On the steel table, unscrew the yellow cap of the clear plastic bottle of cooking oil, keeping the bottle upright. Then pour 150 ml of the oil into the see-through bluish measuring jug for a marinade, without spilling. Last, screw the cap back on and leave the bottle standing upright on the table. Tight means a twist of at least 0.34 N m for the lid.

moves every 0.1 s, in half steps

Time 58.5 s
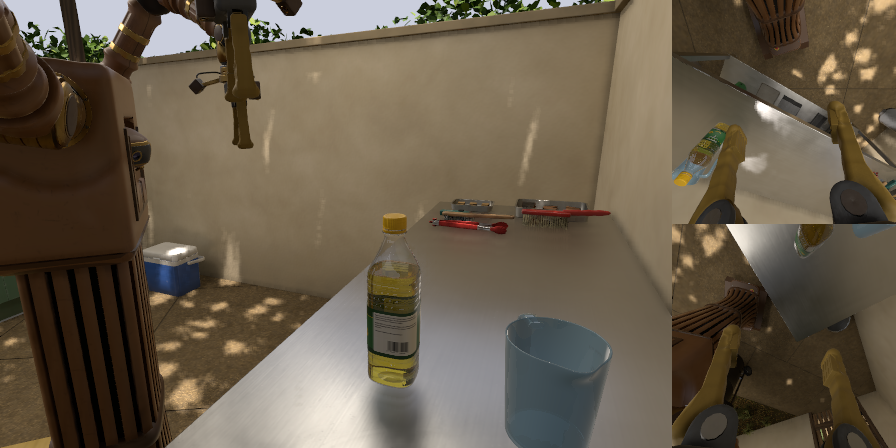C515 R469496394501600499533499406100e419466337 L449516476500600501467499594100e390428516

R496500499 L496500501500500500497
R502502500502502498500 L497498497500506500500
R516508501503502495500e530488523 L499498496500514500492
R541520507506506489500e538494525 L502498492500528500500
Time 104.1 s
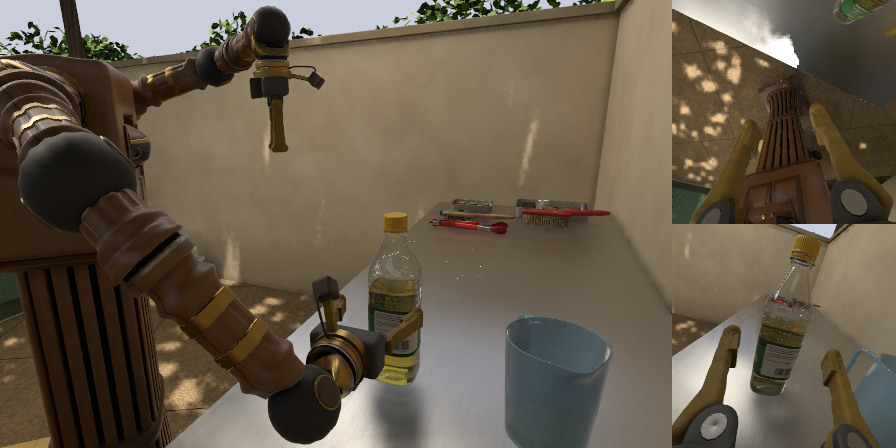C515 R513569387542500591591500458100e435514345 L471516458500600500522500402063e421469516

hold
hold
hold
hold
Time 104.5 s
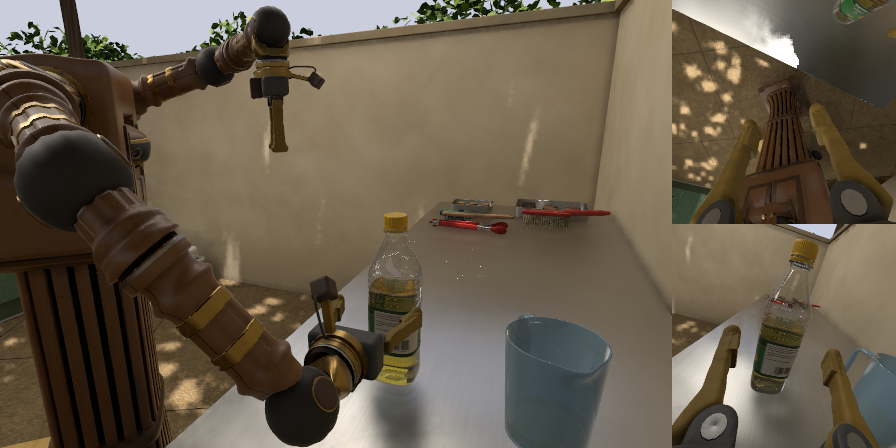C515 R513569386542500591591500458100e434513344 L471516458500600500522500402063e421469516

hold
hold
R496500501
hold
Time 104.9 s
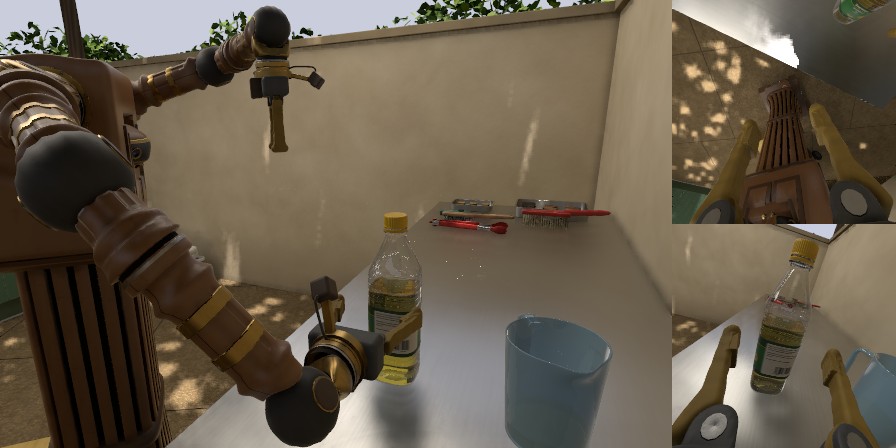C515 R513569387542500591591500458100e434513344 L471516458500600500522500402063e421469517

hold
hold
hold
hold
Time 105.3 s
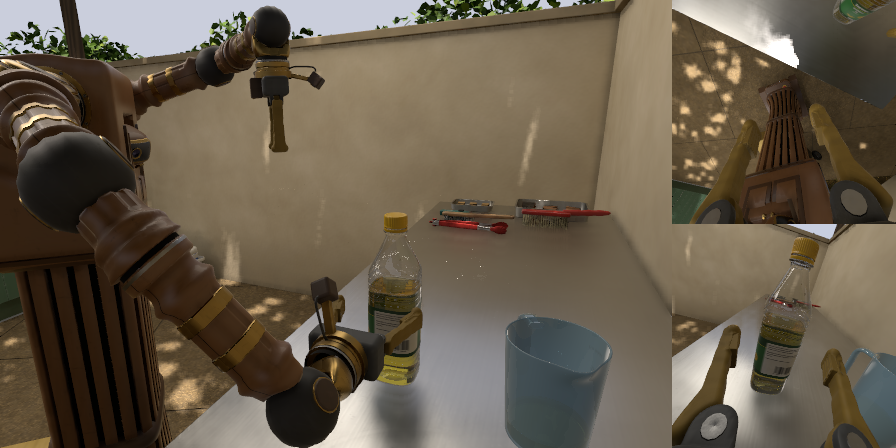C515 R513569387542500591591500458100e435514344 L471516458500600500522500402063e421469517

hold
hold
hold
hold
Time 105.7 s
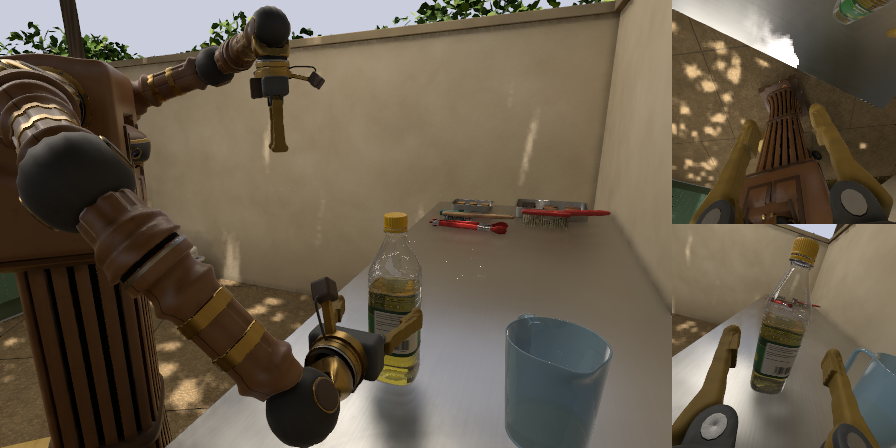C515 R513569387542500591591500458100e435514344 L471516458500600500522500402063e421469517

hold
hold
hold
hold
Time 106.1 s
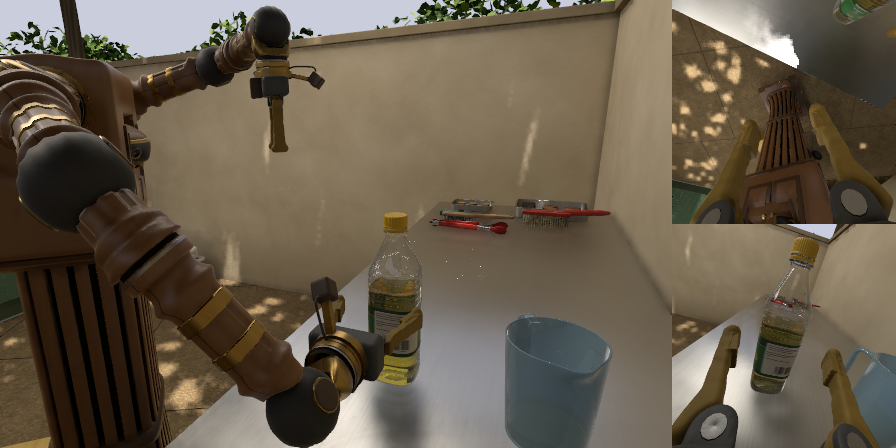C515 R513569387542500591591500458100e435514344 L471516458500600500522500402063e421469517

hold
hold
hold
hold
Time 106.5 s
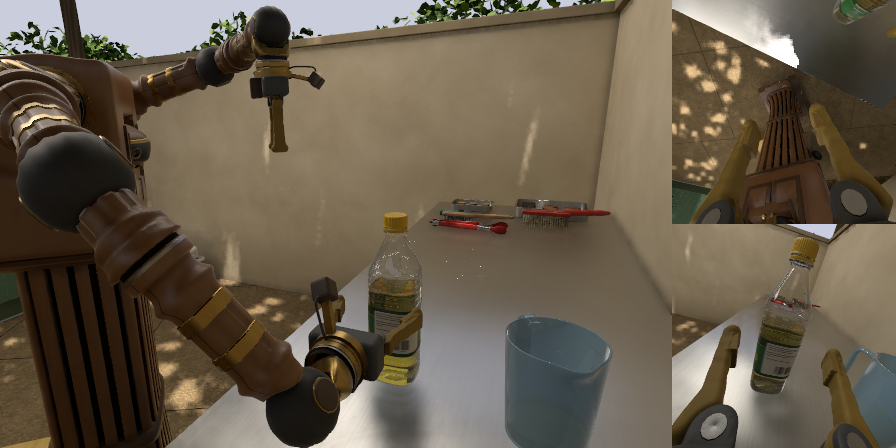C515 R513569387542500591591500458100e435514344 L471516458500600500522500402063e421469517

done
